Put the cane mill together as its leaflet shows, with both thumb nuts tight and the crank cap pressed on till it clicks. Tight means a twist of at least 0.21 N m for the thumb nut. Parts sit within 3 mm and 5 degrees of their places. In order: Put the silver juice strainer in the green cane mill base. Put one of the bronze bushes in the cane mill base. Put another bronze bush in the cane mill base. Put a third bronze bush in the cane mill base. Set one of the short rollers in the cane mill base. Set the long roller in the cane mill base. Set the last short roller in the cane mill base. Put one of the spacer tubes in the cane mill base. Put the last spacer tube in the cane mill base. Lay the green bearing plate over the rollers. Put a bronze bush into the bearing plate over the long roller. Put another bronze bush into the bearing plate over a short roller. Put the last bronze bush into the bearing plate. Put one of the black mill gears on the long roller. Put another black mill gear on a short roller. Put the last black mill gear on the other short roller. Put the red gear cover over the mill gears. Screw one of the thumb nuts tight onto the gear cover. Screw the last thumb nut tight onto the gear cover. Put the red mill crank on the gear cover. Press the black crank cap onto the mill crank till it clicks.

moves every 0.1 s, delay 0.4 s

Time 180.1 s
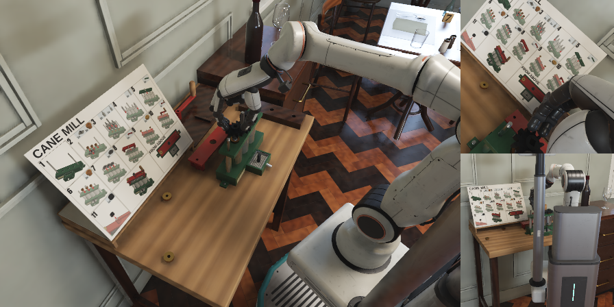C546 R505647421497600499402497520033t522541675i533595677m509597677r486560580l469560572e610581346

hold
R501501500499496500500
R500503500499494500500
R500507501
R501509500500499500500
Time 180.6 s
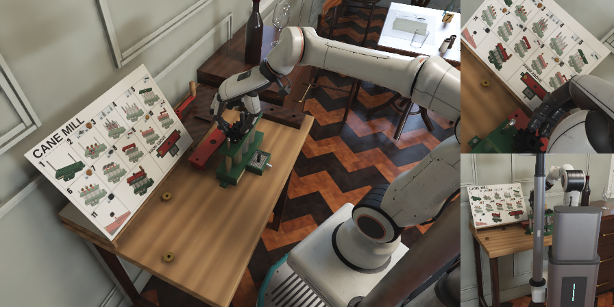C546 R505650421497600499402498520033t522541675i533595677m509597677r486560580l469560572e610581346

R501507500
hold
hold
Rt501519494r500501500
R501498500t500507498i500501500m500500499r500500502l501499502
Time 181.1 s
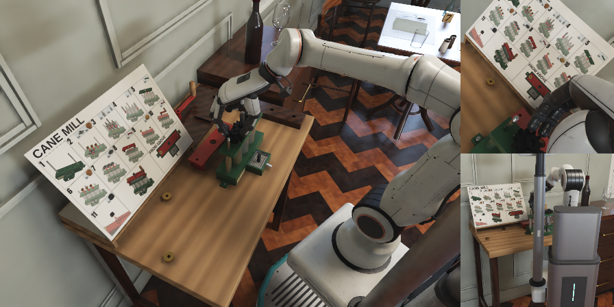C546 R505653421498600498401498515033t523541675i533595677m509597677r486560580l469560572e608581347

R501497500t499483502i501519502m500517501r500498509l502497507
R500497500t499466502i501528502m500528502r500498508l501498507
R500498500t499463502i501529501m500527502r500498510l500498504
R500497500t500478500i500516499m500516500r500499507l500499502
R500491500r500499504l500500502
R498485502r500500502l500500502
R489486507500504500500l500500502
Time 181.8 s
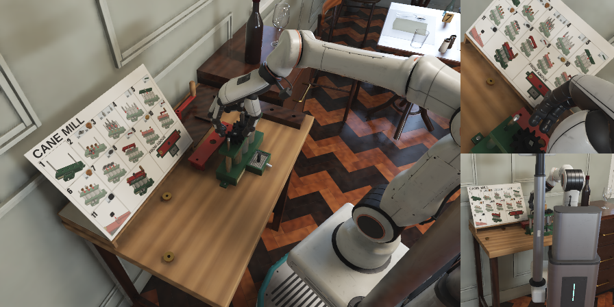C546 R505652421497600498401498515063t522527677i534611679m509612678r486558587l470557578e608581347

R477491513500508500500l500500502
R466496520501512500500
R459499525502515500500l501500502
R463509526502514501500l501499501
R473521526502512501500l501499501
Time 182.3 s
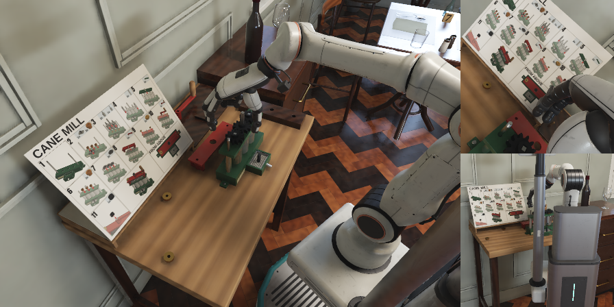C546 R502647423497600498401498517101t522505677i534627678m509628678r486557593l469557581e607580349

R483535527502511501500l500499501
R490545527502510502500
R496547523502508502500
R500543516502506501500
R501532509
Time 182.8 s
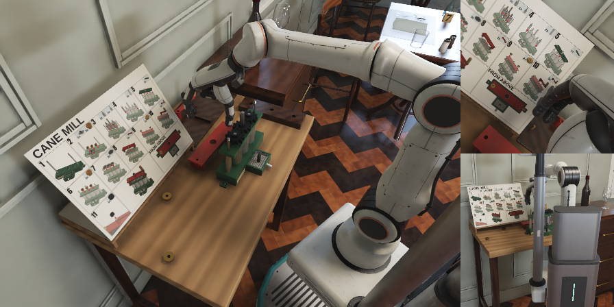C546 R484651436499600499408499540101t522505677i534627678m509628678r486557594l470556584e595579361

R502522503
R502511501
hold
hold
hold
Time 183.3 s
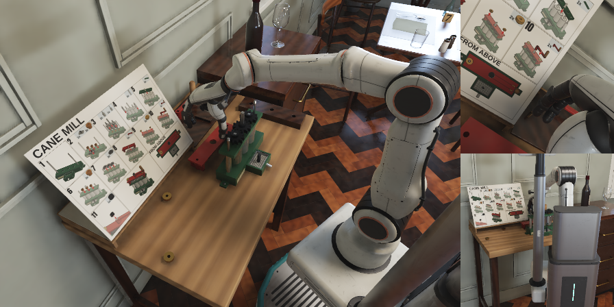C546 R480673446498600500414498551101t522505677i534627678m509628678r486557594l469555585e587581368

hold
R501506499
R501513499500501500500
R501515500
R502513500
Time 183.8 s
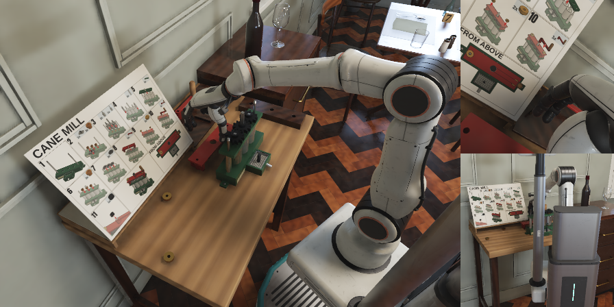C546 R481676447497600501414497551101t522505677i534627678m509628678r486557594l469555585e587581369

R502508500
hold
R501498500500500501500
hold
hold
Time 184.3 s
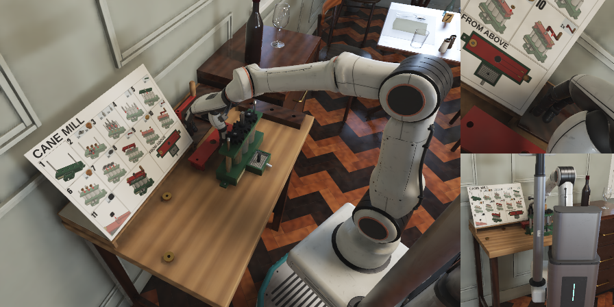C546 R481682447498600501414497552101t522505677i534627678m509628678r486557594l469555585e585581370

Rt500502500i500497500m500497500
Rt500507500i500491500m500492500
Rt500511500i500488500m500488500
Rt500499500i500488500m500488500
R500499500t500501500i500501500m500501500
Rt500509500i499500500m500500499r500500497l501500497
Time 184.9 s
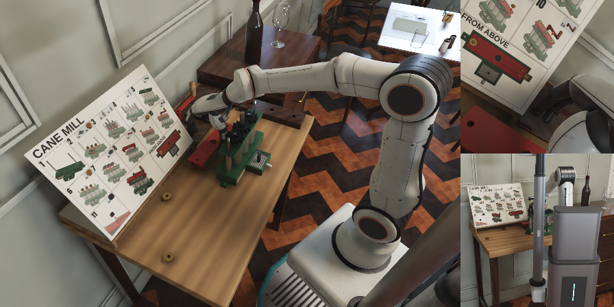C546 R481682447497600501414497552100t522505677i534627678m509627678r486557594l469555585e585581370

Rt501527498i499491499m500491498r500500496l501501496
Rt501533496i499484498m500484497r500500496
Rr500500496l501501496
Rt499490501i501505501m500504502r500500503l500500503
Rt499482502i501508502m500508503r500500503l500500502
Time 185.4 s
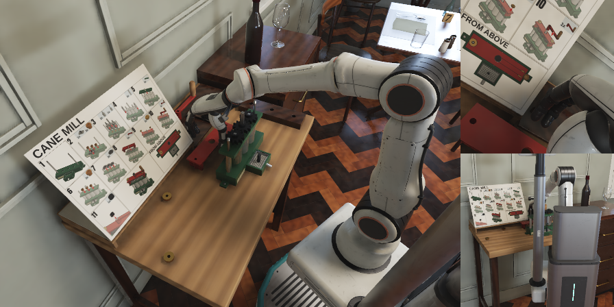C546 R481682447497600501414497552086t522511677i533617678m509618678r486557593l470555584e585581370

Rt499480502i501509502m500508503
Rt500494500i500502500m500502500r500500502l500499502
Rt500501500
hold
Rt500502500
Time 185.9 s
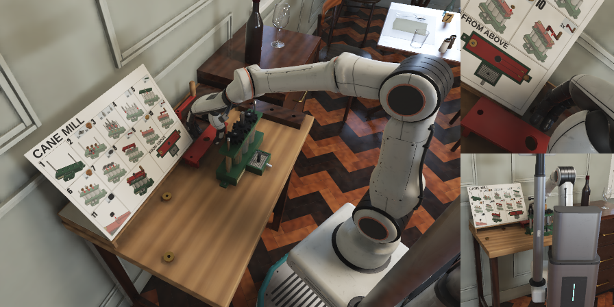C546 R481682447497600501414497552063t521526676i533610678m509610678r486557592l470556582e585581370

hold
Rt500501500
hold
hold
R499504500500497500500
R498507501500496500500
R499506502500497500500
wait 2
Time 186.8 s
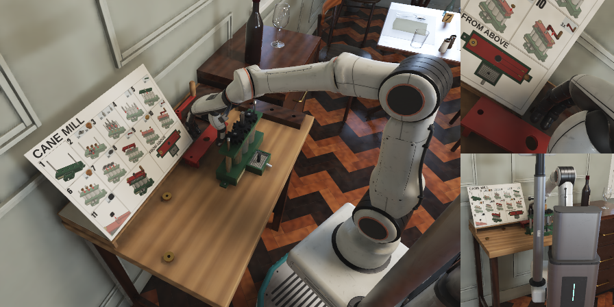C546 R481682447497600501414497552069t521521677i533612678m509612678r486557594l470555584e585581370

hold
hold
hold
R501499499
hold
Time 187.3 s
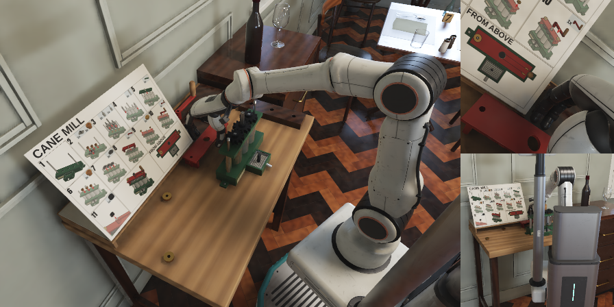C546 R480685447497600501412497548069t521521677i533612678m509612678r486557594l470555584e584582372

R501499499
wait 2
Rt500505500i500495500m500495500
hold
Ri500495500m500495500
Rt500504500i500495500m500495500
Ri500495500m500495500
Rt500504500i500495500m500495500
Rt500504500i501500500m500501500
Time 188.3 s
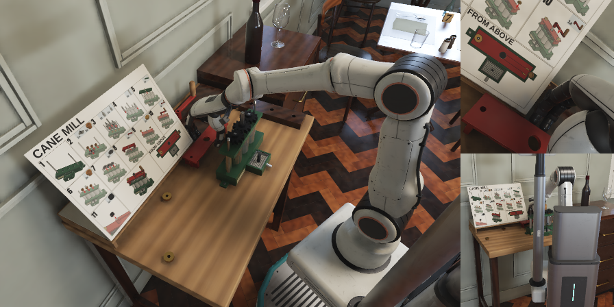C546 R480685447497600501412497548061t521525677i533607678m509608678r486557594l470555584e584582371

R501499500i500498500m500498500
Rt501515497i499493499m500493498r499501497l501501498
Rt502526494i498486497m499487496r500500496l501501496
Rt502529493i498485497m499486496r500500496
R501498500t502530493i499484497m499485496r500500496l501501496
Rr500500496l501501497
R501497500r500500496l501501497
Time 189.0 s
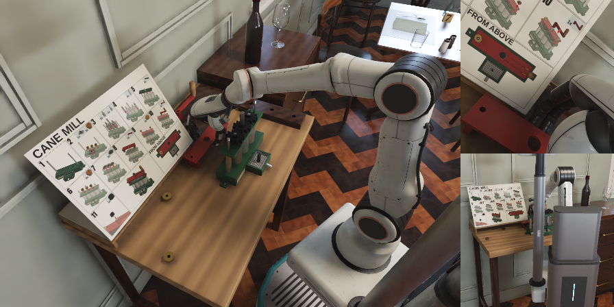C546 R480685447497600501412497548052t522529677i534603678m509603678r486557593l470555584e584582372

R501495500r500501496l500501497
R501493500
R501491500r499501496l500501497
R501488499
R503478498r499501497l500501497
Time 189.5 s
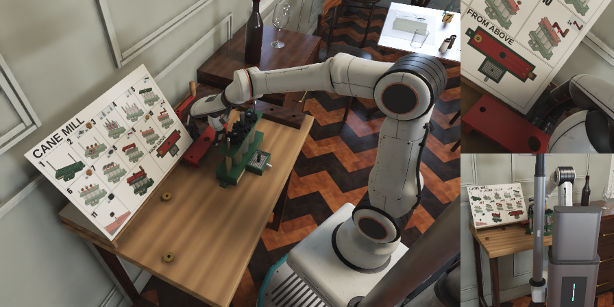C546 R480685447497600501412497548050t521530677i534601678m509602678r486557587l470557578e584582371

R506467497
R512454495500499500500r500502498
R517446492
R521441490
R523440489i498485496r499502499
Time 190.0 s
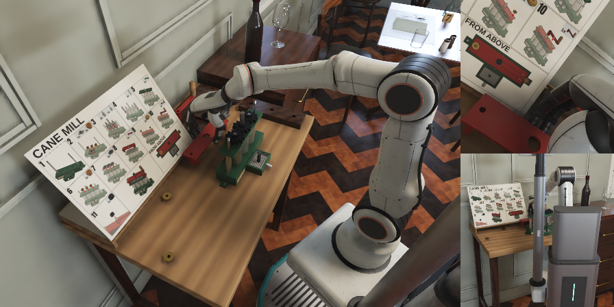C546 R480679447497600501412497548050t521530677i534601678m509602678r486558582l470559574e585581370

R524444489500499499500
R526448488
R532460486499499499500
R537473483
R536486484499499499500
